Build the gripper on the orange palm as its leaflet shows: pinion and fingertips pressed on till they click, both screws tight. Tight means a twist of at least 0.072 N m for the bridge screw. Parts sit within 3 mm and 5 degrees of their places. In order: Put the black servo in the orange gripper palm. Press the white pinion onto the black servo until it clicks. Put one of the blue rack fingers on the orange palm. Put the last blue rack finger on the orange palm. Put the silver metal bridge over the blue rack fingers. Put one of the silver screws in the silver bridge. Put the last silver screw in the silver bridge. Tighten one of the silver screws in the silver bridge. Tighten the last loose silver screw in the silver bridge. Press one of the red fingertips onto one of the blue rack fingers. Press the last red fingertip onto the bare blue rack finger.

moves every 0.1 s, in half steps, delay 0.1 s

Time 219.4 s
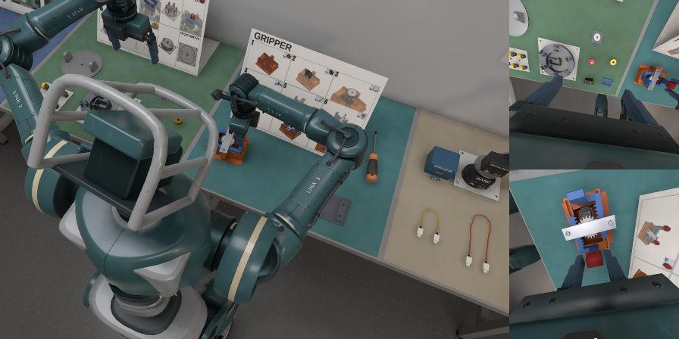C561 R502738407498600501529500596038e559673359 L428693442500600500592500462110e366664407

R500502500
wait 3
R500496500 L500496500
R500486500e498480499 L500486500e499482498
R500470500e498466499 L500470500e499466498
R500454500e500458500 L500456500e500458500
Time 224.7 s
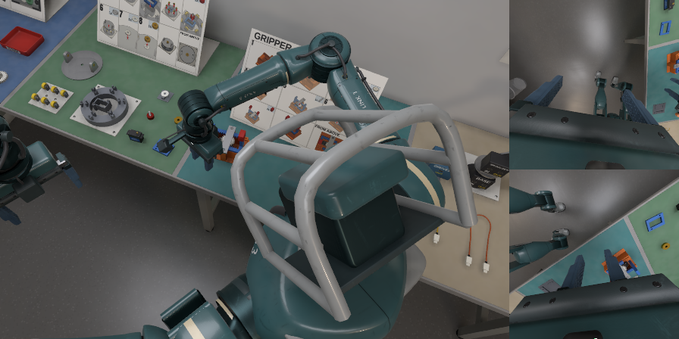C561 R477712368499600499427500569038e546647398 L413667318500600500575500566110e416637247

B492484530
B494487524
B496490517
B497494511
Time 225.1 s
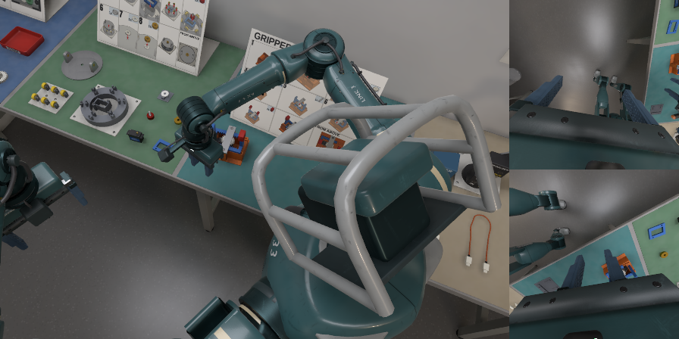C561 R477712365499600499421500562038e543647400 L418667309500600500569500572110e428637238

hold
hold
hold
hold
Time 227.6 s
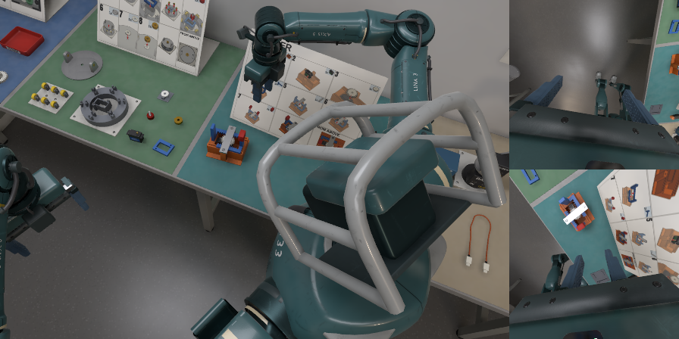C561 R516692413499600499564502577040e592640409 L419667307500600500568500573110e430637236

R568486586501568498500
R568486586501568498500
R568484586501566498500
R568484586502566499500
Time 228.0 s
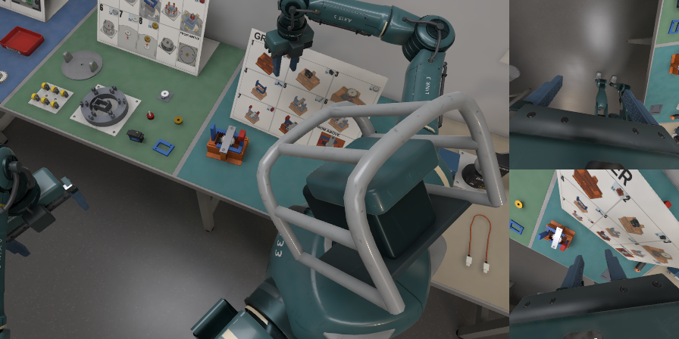C561 R530689431499600499593502536040e602642408 L419667307500600500568500573110e430637236

R567486584502566499500
R569490582501568498500e511500497
R567500575501566498500e509498496
R567524561501566498500
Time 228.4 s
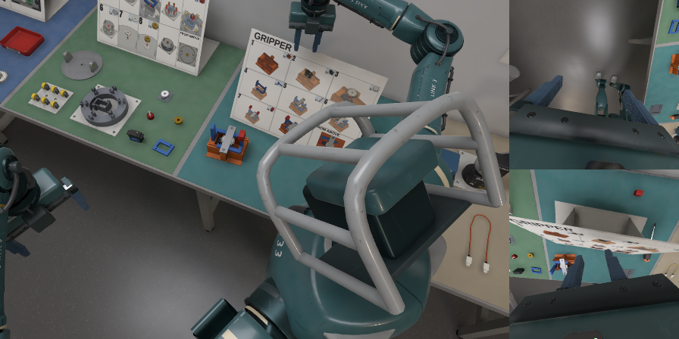C561 R545686449499600499599501488040e606643407 L419667307500600500568500573110e430637236

R567546544502566499500
R569568530502568499500
R567580520502566499500
R568586518501566498500
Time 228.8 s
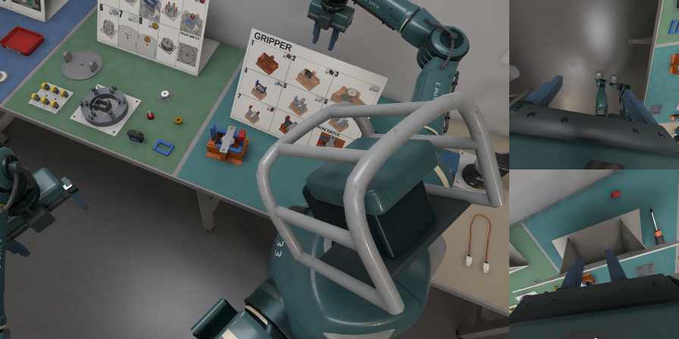C561 R560695459499600499581500442040e612647405 L419667307500600500568500573110e430637236

R568586518501566498500
R568586518501566498500
R568586516502566501500
R568584516502566501500
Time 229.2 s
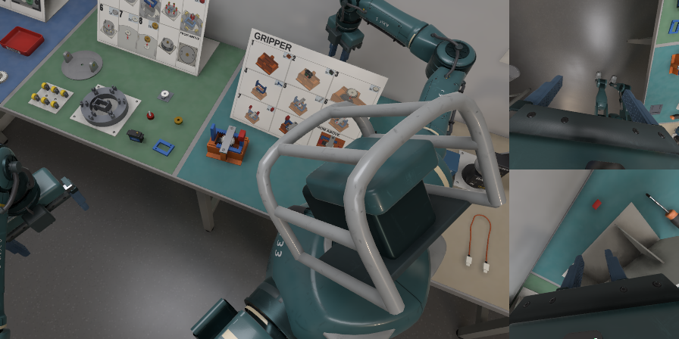C561 R574713463500600499544499410040e618654403 L419667307500600500568500573110e430637236

R568586516501568498500
R560586516501568498500
R554586514502566501500
R539582510502562501500
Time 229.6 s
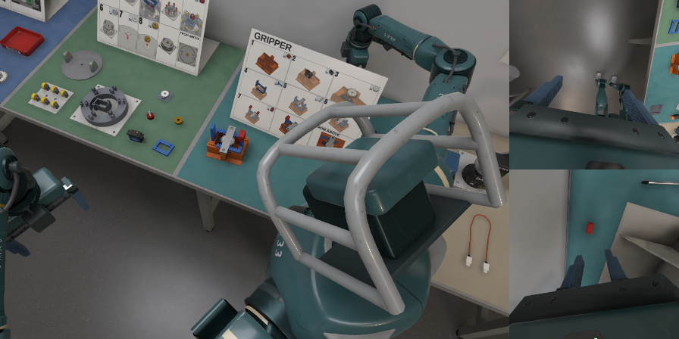C561 R588732467500600499495499400040e621658402 L419667307500600500568500573110e430637236

R523576506502558501500
R510558503502544499500
R504538501501528498500
R500518500500514500500
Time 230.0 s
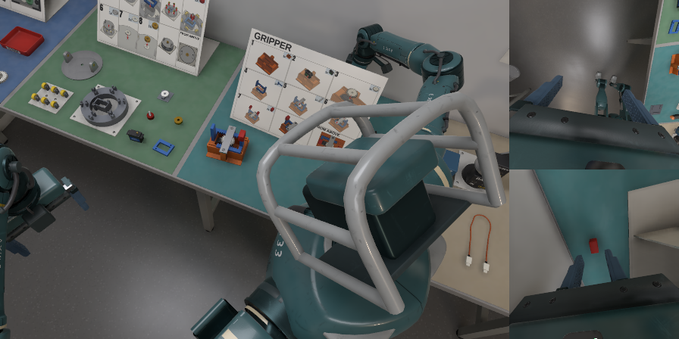C561 R594748468500600500456500410040e617662404 L419667307500600500568500573110e430637236

R500506500
hold
hold
hold
hold
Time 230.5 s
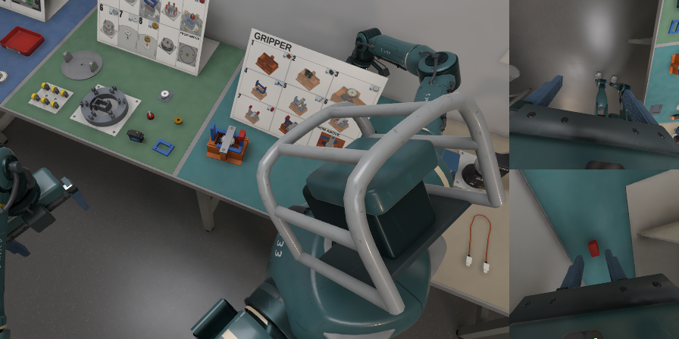C561 R594750468500600500450500413040e616662404 L419667307500600500568500573110e430637236

hold
R501506498500498500500
R503512497500496500500
R505524497500494500500
R505530497500494500500
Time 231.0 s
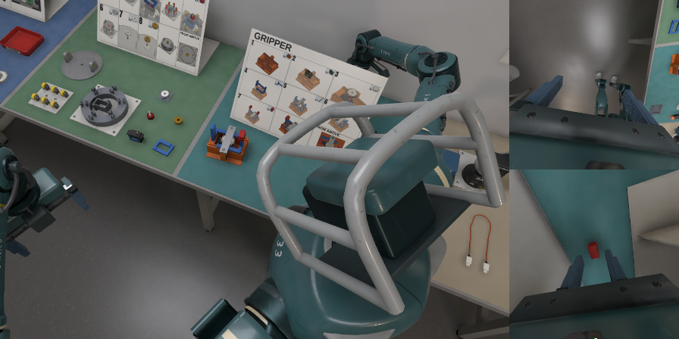C561 R594752468500600500452500412040e616663404 L419667307500600500568500573110e430637236

R501532496
R501528498500498500500
R500518500
R500510500
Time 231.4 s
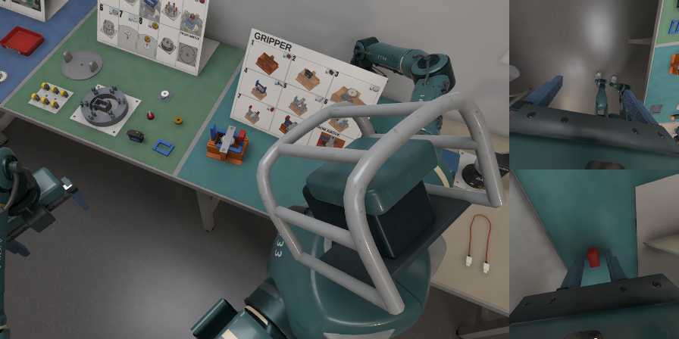C561 R595758467500600500454500411040e614665405 L419667307500600500568500573110e430637236

hold
R500502500
R500500500500500500461
hold
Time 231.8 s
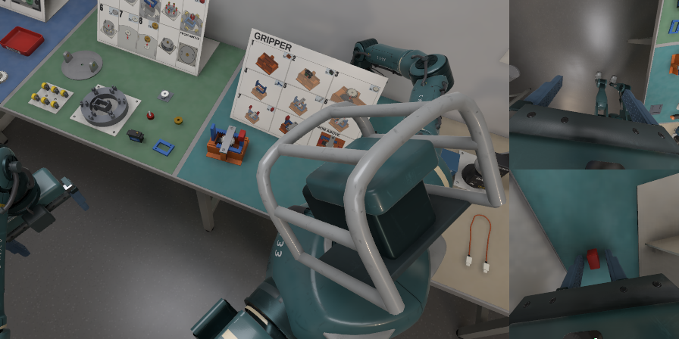C561 R595759467500600500454500411040e613666405 L419667307500600500568500573110e430637236

R500500500
hold
hold
hold
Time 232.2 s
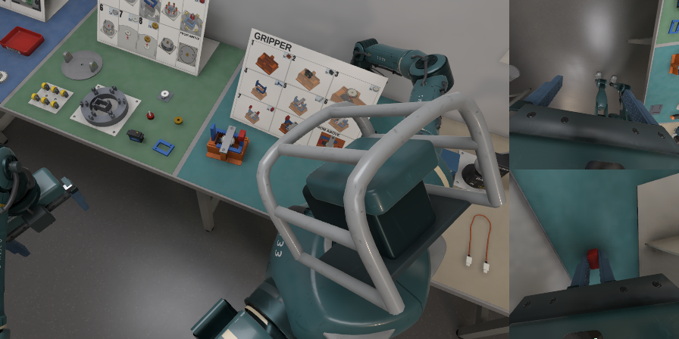C561 R595759467500600500454500411016e613666405 L419667307500600500568500573110e430637236

R500498500
R500484500
R498468499
R491446496
R486436492
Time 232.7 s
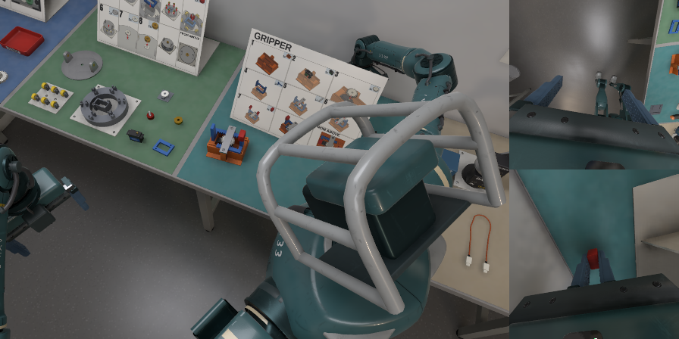C561 R594754467500600500454500411016e615664405 L419667307500600500568500573110e430637237

R478444488
R476464488500500500500
R485484494
hold
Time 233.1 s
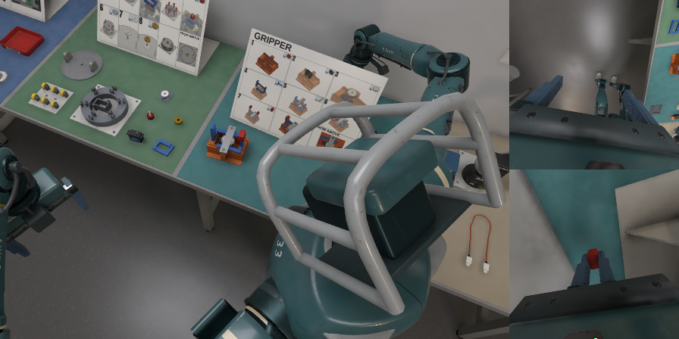C561 R590744465500600500454500411016e620661402 L419667307500600500568500573110e430637236

R500500500
hold
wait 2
R500488500500496500500
R500470500500490500500
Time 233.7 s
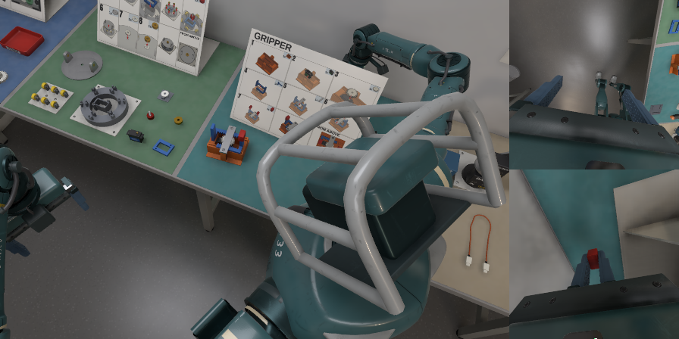C561 R590744465500600500454500411016e620661402 L419667307500600500568500573110e430637236

R494446498500482500500
R487426495500476500500
R472414489500472500500
R461408484498470499500
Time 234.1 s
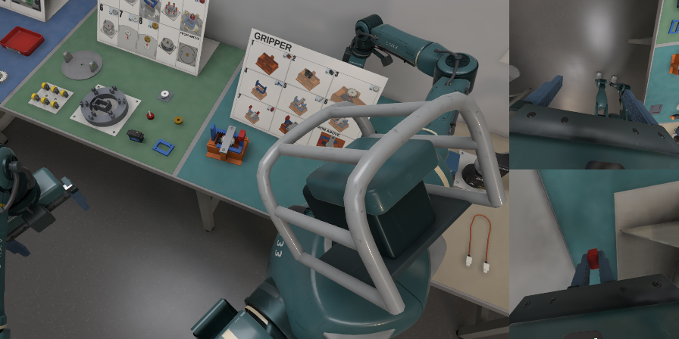C561 R589733464500600500465500406016e624659400 L419667307500600500568500573110e430637236

R452406479498468499500
R448408476498470499500
R446408476500470500500e488478505
R444406475500468500500e481472509
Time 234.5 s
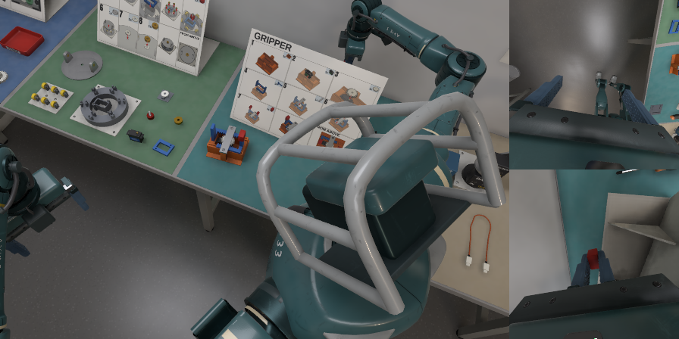C561 R579714460500600500487500401016e624657400 L419667307500600500568500573110e430637237

R444406475500468500500
R444408475498470499500
R439424474498470499500
R433448470498470499500
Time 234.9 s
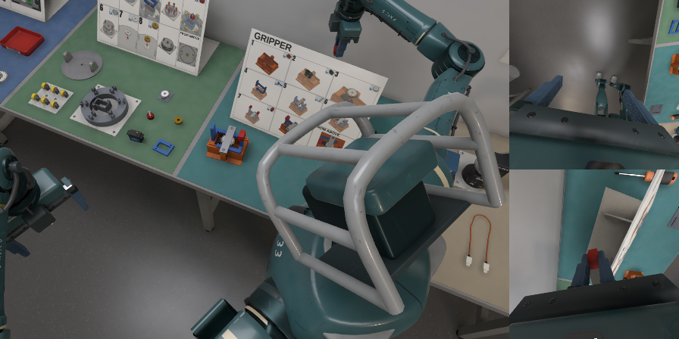C561 R568693455500600501510501401016e620651402 L419667307500600500568500573110e430637237

R422482465500468500500
R413510461500468500500
R410530458499470502500
R406536457499470502500
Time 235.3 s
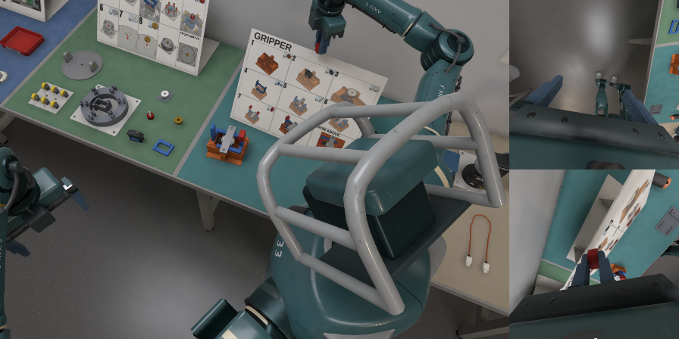C561 R552688447501600500533500406016e612647405 L419667307500600500568500573110e430637237

R404538456499468502500e444486516
R406538457500468500500
R404538456500470500500
R404540456499470502500
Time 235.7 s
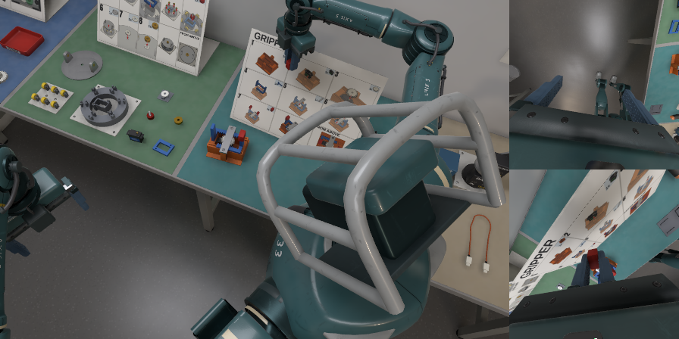C561 R532696438501600500554500416016e600645409 L419667307500600500568500573110e430637237

R406538457499470502500
R406538455499468502500
R406538457500468500500
R404538456500470500500
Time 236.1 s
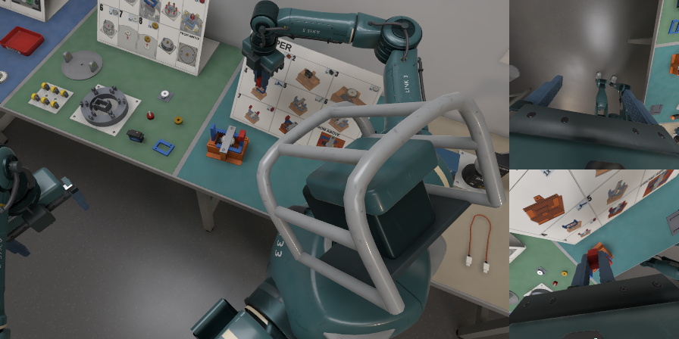C561 R511704429500600500571500430016e584646411 L419667307500600500568500573110e430637237

R404538456499470502500
R408538457499470502500
R415542461500468500500e414516482
R428548467500468500500e425520480
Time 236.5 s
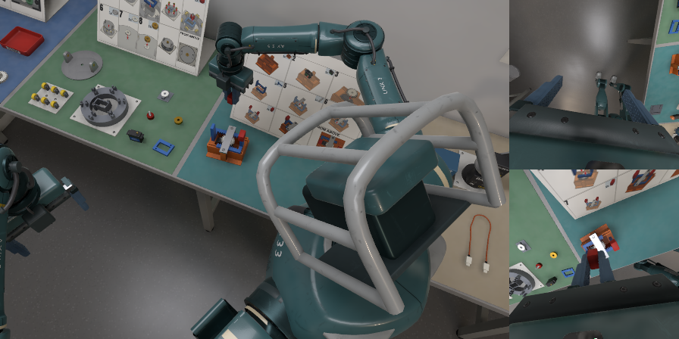C561 R491712420500600500585500448016e565649410 L419667307500600500568500573110e430637237

R452560477499472502500e448528486
R474566487499476502500
R491554496499482502500
R496536499500488500500
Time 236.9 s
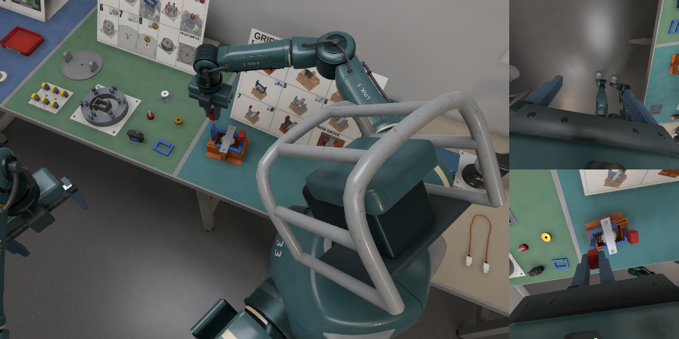C561 R480724414501600500594499467016e553655407 L419667307500600500568500573110e430637236

R500518500
hold
hold
R500500500
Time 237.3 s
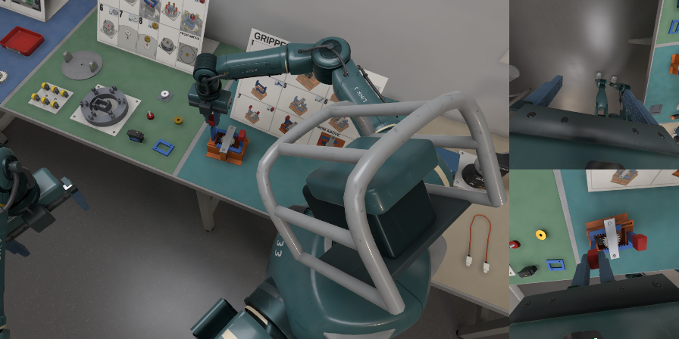C561 R479729414501600500596499472016e552657406 L419667307500600500568500573110e430637236

hold
R500500500
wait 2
R500502500506500500500
R499502498513500497500
R498504493520498495500
R496504493524498494500
